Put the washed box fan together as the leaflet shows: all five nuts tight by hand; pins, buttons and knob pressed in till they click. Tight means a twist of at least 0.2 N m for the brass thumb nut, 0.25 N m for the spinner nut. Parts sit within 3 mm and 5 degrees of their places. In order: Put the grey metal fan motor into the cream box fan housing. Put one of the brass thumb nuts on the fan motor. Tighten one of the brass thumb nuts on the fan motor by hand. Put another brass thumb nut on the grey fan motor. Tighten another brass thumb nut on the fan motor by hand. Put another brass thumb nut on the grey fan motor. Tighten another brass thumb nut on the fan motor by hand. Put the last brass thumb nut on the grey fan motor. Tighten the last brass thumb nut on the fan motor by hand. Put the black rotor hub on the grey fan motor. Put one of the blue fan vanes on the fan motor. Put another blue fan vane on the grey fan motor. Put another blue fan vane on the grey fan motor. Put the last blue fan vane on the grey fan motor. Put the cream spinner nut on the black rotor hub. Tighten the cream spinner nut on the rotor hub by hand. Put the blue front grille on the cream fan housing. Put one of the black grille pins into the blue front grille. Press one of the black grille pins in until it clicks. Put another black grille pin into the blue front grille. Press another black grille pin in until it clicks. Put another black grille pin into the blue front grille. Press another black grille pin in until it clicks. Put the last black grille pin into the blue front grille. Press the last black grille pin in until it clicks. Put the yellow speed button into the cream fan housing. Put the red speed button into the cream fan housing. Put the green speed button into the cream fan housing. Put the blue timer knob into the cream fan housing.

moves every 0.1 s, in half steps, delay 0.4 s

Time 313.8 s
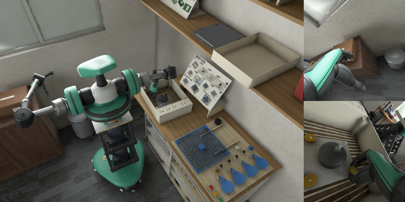C548 R506866592501600500446501416019t514530624i524564625m506563625r490540564l479539558e534766555 L286795542500600499577500436096t515512623i521394624m504394625r487393622l472396602e309749441

R498498496500612502500r500500497l500500498
R498498496500614502500t506528489m499487494r500500497l500500498
R498496496500602502500t504519493i498490497m499491496r500500498
R496496497500560502500t501506498i499497499m500497499r500500501l500500501
R496498497502508500500t500499500i500501500m500501500
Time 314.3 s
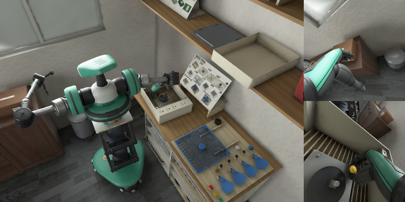C548 R507866592501600500400501493017t514531624i524563625m507563625r491540560l479540554e536762534 L287795542500600499577500436096t515512623i521394624m504394625r487393622l472396602e309749441

R498498496502450500500i500502500m500501500
R498498498500408500500t501500500i500502500m500502500r500500501
R500500502500390498500t500499500i500503500m500502500
R500500502500388498500t500496500i500504500m500505500r500500501l501500501
R500500502498388498500t501495500m500505500r500500502l500500502
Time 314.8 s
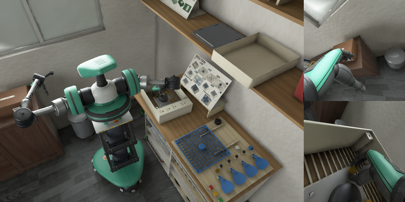C548 R506866592501600501406500534022t513528624i524564625m507564625r491540560l479540554e536761526 L287795542500600499577500436096t515512623i521394624m504394625r487393622l472396602e309749441

R500500502498388498500t501497500m500503500
R498500500500386498500r499500502l500500502
R498500500500386498500t500501500i499500500r499501504l500500503
R498500502500388498500t501507499i499498500m499497499r499501503
R500500502500400498500t500503500m500497500
